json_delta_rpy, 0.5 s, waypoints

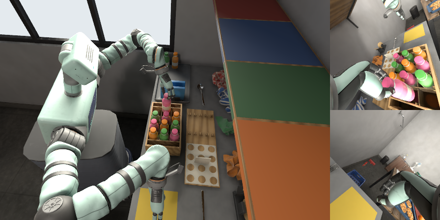R 441 -444 941, -2 -13 -99, -14 -98 13, 11, tips 13 27 105, 18 51 105, 3 52 105. L 502 58 989, 0 -1 -100, -60 80 -1, 21, tips 14 -22 104, 18 -56 106, 3 -55 105. Base. Camera 449 -569 1645, 5 63 -77, 100 -6 1

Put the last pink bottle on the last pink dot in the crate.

{"right": {"position": {"x": -0.1, "y": 0.0, "z": 0.1}, "grip": 0.13, "thumb": {"thumb_x": -0.1, "thumb_y": 0.1, "thumb_z": 0.0}, "index": {"index_x": -0.3, "index_y": 0.4, "index_z": -0.6}}, "left": {"position": {"x": 0.0, "y": 1.5, "z": -31.5}, "rotation": {"roll": -0.8, "pitch": 0.2, "yaw": 0.5}, "grip": 0.08, "thumb": {"thumb_x": 2.2, "thumb_y": -19.7, "thumb_z": -6.6}, "index": {"index_x": -0.9, "index_y": 14.5, "index_z": -4.8}, "middle": {"middle_x": 0.9, "middle_y": 5.3, "middle_z": -2.0}}}
